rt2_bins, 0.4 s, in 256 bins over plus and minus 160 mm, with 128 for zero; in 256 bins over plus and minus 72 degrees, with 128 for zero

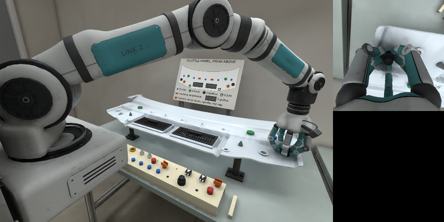R 604 -463 159, 0 0 -100, 50 87 0, 31, tips 0 -22 147, 21 -7 147, 14 20 146, -13 19 146, -23 -7 146. Base. Camera -66 -357 485, 80 50 -33, 53 -85 1

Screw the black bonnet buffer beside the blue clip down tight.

0 128 128 128 128 128 128 236 128 133 126 120 131 125 124 122 125 132 122 125 135 130 125 128 128 128
